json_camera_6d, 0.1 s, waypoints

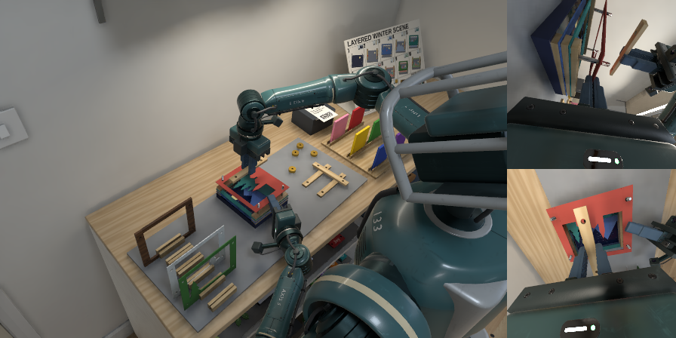R -14 -4 1082, -4 72 69, 70 51 -50, 17. L 51 88 1086, -29 -65 71, 0 -74 -67, 1. Base. Camera 1694, 3 -72 -69
{"right": {"position": [-0.014, -0.004, 1.082], "rotation": [0.709, -0.466, 0.529, 0.705, 0.507, -0.496], "gripper": 0.017}, "left": {"position": [0.051, 0.088, 1.086], "rotation": [-0.958, 0.189, -0.215, 0.005, -0.740, -0.672], "gripper": 0.001}, "base": [0.000, 0.000, 0.000]}

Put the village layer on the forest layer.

{"right": {"position": [-0.015, -0.005, 1.082], "rotation": [0.704, -0.471, 0.532, 0.709, 0.503, -0.494], "gripper": 0.000}, "left": {"position": [0.051, 0.091, 1.089], "rotation": [-0.957, 0.191, -0.218, 0.006, -0.739, -0.674], "gripper": 0.000}, "base": [0.001, 0.000, 0.000]}
